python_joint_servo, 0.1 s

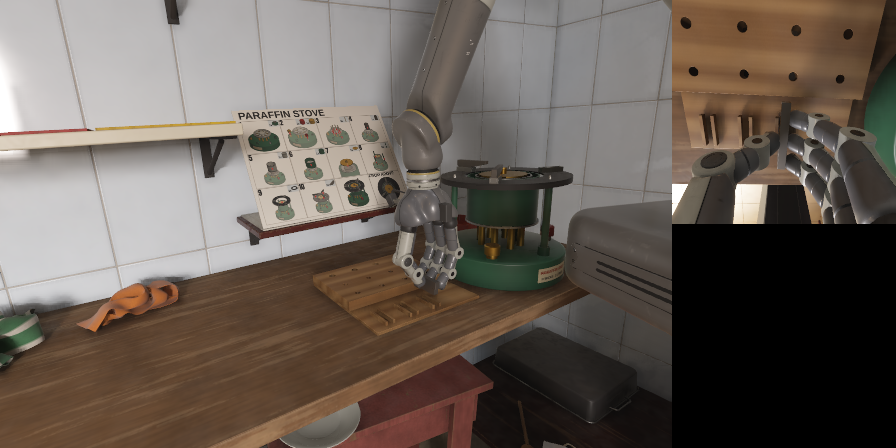R joints -45 29 -12 125 1 32 88, 422 233 63, 2 -3 -100, 35 -94 3, 5, tips 0 -16 176, 30 13 178, 0 12 178, -30 12 178. Torso joints 804. Base. Camera -228 487 355, 96 -12 -25, -14 -99 -6
arm.servo_j([-0.786, 0.499, -0.217, 2.180, 0.010, 0.556, 1.536])
arm.gripper.move(0.005)
arm.move_thumb(0.000, -0.016, 0.176)
arm.move_index(0.030, 0.013, 0.178)
arm.move_middle(0.000, 0.012, 0.178)
arm.move_ring(-0.030, 0.012, 0.178)
torso.move(0.804)
base.move(0.000, 0.000, 0.000)

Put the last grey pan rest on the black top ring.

arm.servo_j([-0.798, 0.455, -0.228, 2.187, -0.020, 0.598, 1.522])
arm.gripper.move(0.000)
arm.move_thumb(0.000, -0.004, 0.171)
arm.move_index(0.030, 0.006, 0.175)
arm.move_middle(0.000, 0.005, 0.175)
arm.move_ring(-0.030, 0.003, 0.175)
